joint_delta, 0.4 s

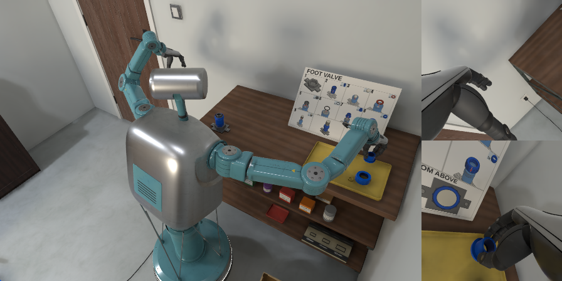R joints 97 74 -64 71 -115 72 -152, 593 -613 78, 0 0 -100, 85 -53 0, 27, tips 15 23 124, 24 65 126, 7 66 126. L joints 105 71 -31 116 89 -115 39, 440 368 261, 0 0 -100, -100 0 0, 96, tips 15 12 123, 21 -106 124, 4 -106 125. Torso joints 156. Base. Camera -436 -739 999, 51 54 -67, 66 -75 -10

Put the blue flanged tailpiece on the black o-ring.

R518534522699506592594485t500514497i499494498m499492497
